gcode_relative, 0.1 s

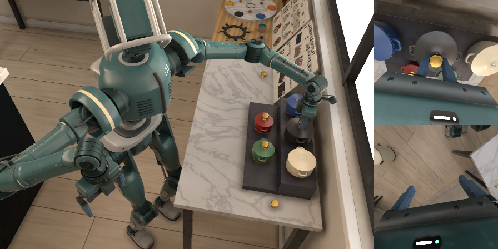R 274 -381 380, 0 0 -100, 0 100 0, 110. L 544 425 189, 0 0 -100, 42 -91 0, 31. Base. Camera 737 -598 1216, -41 52 -75, 78 63 1

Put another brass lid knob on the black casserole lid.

T2 G91 G1 X-0.2 Y0.2 Z1.0 A0.0 B0.0 C-1.7 S0.0
